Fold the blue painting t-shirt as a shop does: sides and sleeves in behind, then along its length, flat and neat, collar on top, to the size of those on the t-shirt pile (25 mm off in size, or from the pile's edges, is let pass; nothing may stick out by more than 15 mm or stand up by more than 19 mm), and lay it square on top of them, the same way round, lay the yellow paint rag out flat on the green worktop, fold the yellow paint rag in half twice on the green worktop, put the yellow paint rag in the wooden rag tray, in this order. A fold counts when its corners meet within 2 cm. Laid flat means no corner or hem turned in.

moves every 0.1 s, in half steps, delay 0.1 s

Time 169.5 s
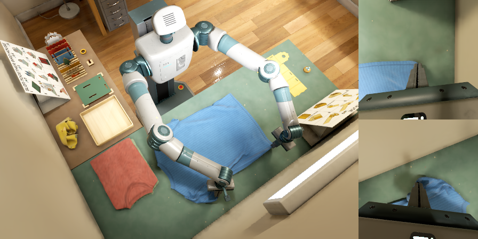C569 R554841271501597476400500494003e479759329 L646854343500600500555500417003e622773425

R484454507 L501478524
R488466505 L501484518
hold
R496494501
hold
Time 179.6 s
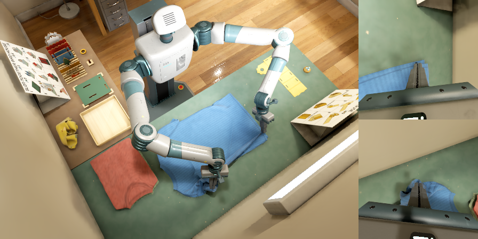C569 R547832279502591459400500494003e464751326 L635856365527587458548450428003e641765468

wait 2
R502500496 L502498496
R508504488 L506496489504500502500
R518510475 L515496475508500506500e489488464
R528514463e548528507 L524496464512500508500
R536516453 L528496457514500509500
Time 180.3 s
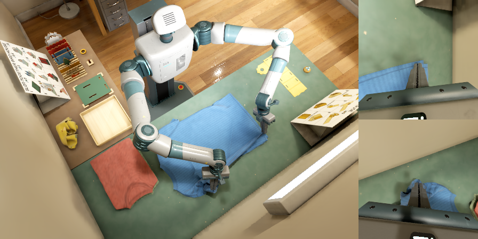C569 R549833277502591460400500494003e468754326 L637856362526588461549453426003e640764464

R537516449 L528496454517500509500
R537516449 L527494456515500510500
R537518452 L526494454515500510500
R536518453 L526494457514500509500
R531516457 L524496461514500509500
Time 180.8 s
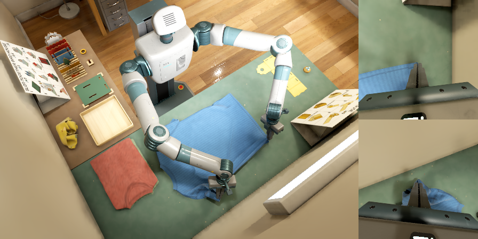C569 R558837266502592460400500494003e481763329 L643855352518594472552466422003e635764451

R524512467 L518494470511500506500
R515506478 L511494479507500504500
R506502489
L500496497
hold
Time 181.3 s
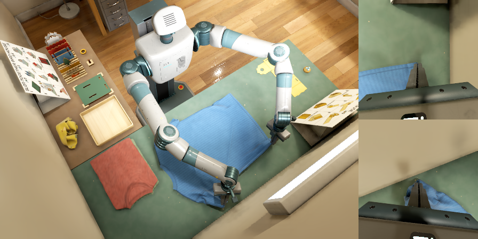C569 R562840259502591460400500494003e488768331 L646855347514597478553474420003e633766444

hold
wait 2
R494498505 L499496501
R491496511 L498494504
R484496521e486488494 L497492506
R478494529 L495492510
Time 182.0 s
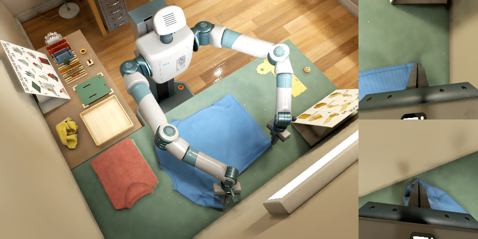C569 R562840260502591459400500494003e486767330 L647855347514596478553474420003e633766445

R472494540 L492492512e500494500
R464496550 L491490514
R461498555 L491490514
R458502558 L491490514
R460500557 L491490514499500499500
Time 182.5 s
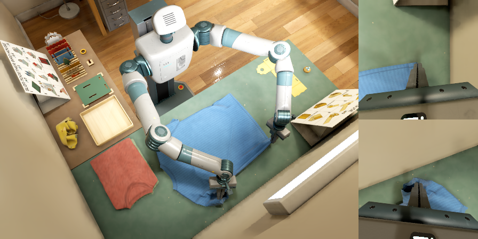C569 R555840270503591459400500494003e474759327 L645853349514596478553474420003e633764447

R458502555499500501500 L488490517497500497500
R458500555494500500500e462476494 L488492519490500493500
R457500554492500500500 L487494521485500490500
R457500557489500500500 L485496522481500488500
R457502557489500500500 L485494522481500488500
